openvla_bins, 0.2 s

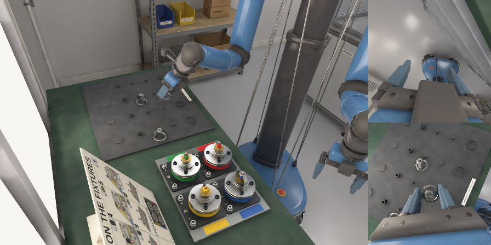R -73 -121 1059, -45 46 77, 52 -56 64, 43. L 447 174 812, -2 75 66, -87 -34 36, 94. Base. Camera 704, 2 -75 -66

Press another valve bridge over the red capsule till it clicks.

144 151 93 130 92 101 91 128 128 128 128 128 128 255 128 128 128
